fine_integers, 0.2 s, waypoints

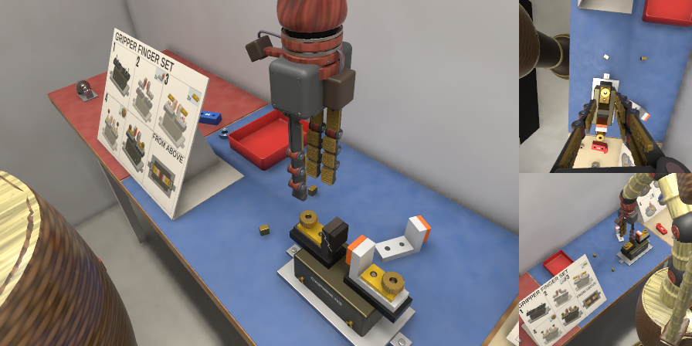R 430 -258 214, -1 0 -100, 99 -12 -1, 37. Camera 100 -436 554, 58 47 -66, 57 -82 -9
43030,-25807,21383,-23495,-20795,184,3744

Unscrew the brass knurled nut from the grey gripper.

43232,-25725,19809,-23579,-20772,-16,3742
